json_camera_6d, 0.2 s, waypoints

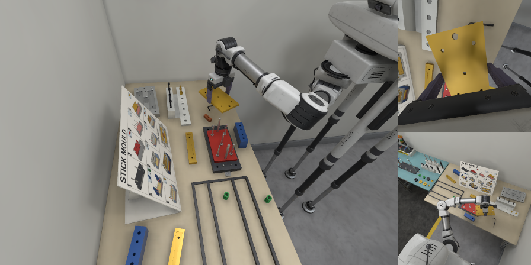R 89 -167 887, -6 67 74, 81 -41 43, 100. Base. Camera 1564, 5 -67 -74
{"arm": {"position": [0.089, -0.167, 0.887], "rotation": [-0.589, -0.623, 0.516, 0.806, -0.408, 0.428], "gripper": 0.100}, "base": [0.000, 0.000, 0.000]}

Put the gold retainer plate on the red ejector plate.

{"arm": {"position": [0.095, -0.121, 0.834], "rotation": [-0.440, -0.684, 0.582, 0.896, -0.294, 0.332], "gripper": 0.090}, "base": [0.000, 0.000, 0.000]}
